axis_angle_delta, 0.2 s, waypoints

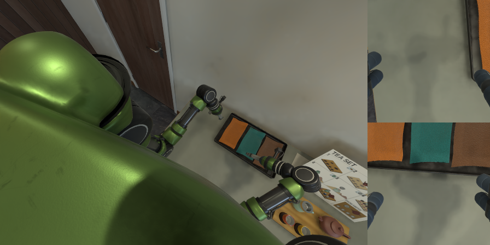R 418 -233 241, 32 8 -94, 18 -98 -2, 109, tips 0 -64 146, 12 63 147, -12 63 147. L 515 131 253, 37 9 -93, -17 -97 -16, 109, tips 0 64 146, 12 -62 147, -12 -62 147. Base. Head 37 65. Camera 81 36 962, 33 25 -91, 61 -80 0

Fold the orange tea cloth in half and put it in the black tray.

right position: -2.2 -2.9 -1.0; rotation: -0.64 -0.66 0.39 6.4; gripper: 12.5; thumb: 0.0 -0.9 0.0; index: 0.0 0.9 0.0; middle: 0.0 0.9 0.0
left position: -4.8 6.4 -1.0; rotation: -0.55 -0.54 -0.64 4.1; gripper: 12.4; thumb: 0.0 0.9 0.0; index: 0.0 -0.9 0.0; middle: 0.0 -0.9 0.0
base: 0.0 0.0 0.0
